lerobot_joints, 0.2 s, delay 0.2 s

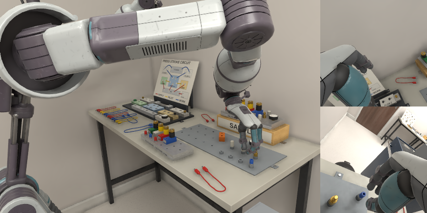R joints 115 44 -131 96 -97 95 -23, 634 -404 936, -9 -3 -100, -31 -95 6, 17, tips 21 40 153, 34 76 155, 9 77 155. L joints 91 35 -45 102 52 -105 45, 752 158 1327, 1 0 -100, -100 0 -1, 119, tips 22 14 152, 30 -130 154, 6 -130 154. Torso joints 535. Camera -126 -869 1372, 58 76 -29, 78 -62 -7
{"right_j1.pos": 115.2, "right_j2.pos": 44.4, "right_j3.pos": -130.5, "right_j4.pos": 95.7, "right_j5.pos": -96.9, "right_j6.pos": 95.5, "right_j7.pos": -23.1, "right_grip.pos": 14, "right_thumb_x.pos": 21.5, "right_thumb_y.pos": 39.5, "right_thumb_z.pos": 153.2, "right_index_x.pos": 33.8, "right_index_y.pos": 76.4, "right_index_z.pos": 154.6, "right_middle_x.pos": 9.3, "right_middle_y.pos": 77.1, "right_middle_z.pos": 154.6, "left_j1.pos": 90.7, "left_j2.pos": 35.1, "left_j3.pos": -44.6, "left_j4.pos": 101.8, "left_j5.pos": 52.1, "left_j6.pos": -104.9, "left_j7.pos": 44.8, "left_grip.pos": 100, "left_thumb_x.pos": 21.5, "left_thumb_y.pos": 13.6, "left_thumb_z.pos": 151.9, "left_index_x.pos": 29.9, "left_index_y.pos": -129.6, "left_index_z.pos": 153.6, "left_middle_x.pos": 5.8, "left_middle_y.pos": -130.1, "left_middle_z.pos": 154.5, "t1.pos": 534.7}

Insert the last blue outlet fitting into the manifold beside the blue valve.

{"right_j1.pos": 112.4, "right_j2.pos": 46.0, "right_j3.pos": -127.7, "right_j4.pos": 94.5, "right_j5.pos": -100.3, "right_j6.pos": 96.2, "right_j7.pos": -24.3, "right_grip.pos": 15, "right_thumb_x.pos": 21.4, "right_thumb_y.pos": 38.9, "right_thumb_z.pos": 153.9, "right_index_x.pos": 33.8, "right_index_y.pos": 76.8, "right_index_z.pos": 154.5, "right_middle_x.pos": 9.3, "right_middle_y.pos": 77.4, "right_middle_z.pos": 154.7, "left_j1.pos": 90.9, "left_j2.pos": 35.0, "left_j3.pos": -44.6, "left_j4.pos": 101.7, "left_j5.pos": 52.1, "left_j6.pos": -105.0, "left_j7.pos": 44.8, "left_grip.pos": 100, "left_thumb_x.pos": 21.5, "left_thumb_y.pos": 13.6, "left_thumb_z.pos": 151.9, "left_index_x.pos": 29.9, "left_index_y.pos": -129.6, "left_index_z.pos": 153.6, "left_middle_x.pos": 5.8, "left_middle_y.pos": -130.1, "left_middle_z.pos": 154.5, "t1.pos": 533.4}
